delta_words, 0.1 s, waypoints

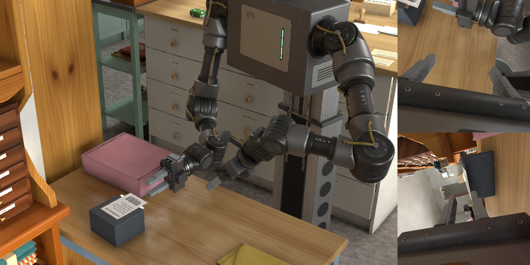R -145 1016 1538, -69 8 -72, 5 100 6, 30. L 68 962 1506, -50 77 40, 62 0 79, 110. Base. Camera 1109, 0 47 88, 100 0 0

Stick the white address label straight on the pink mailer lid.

R left 8 down 5 near 8 ccw 1 L right 0 B500500500
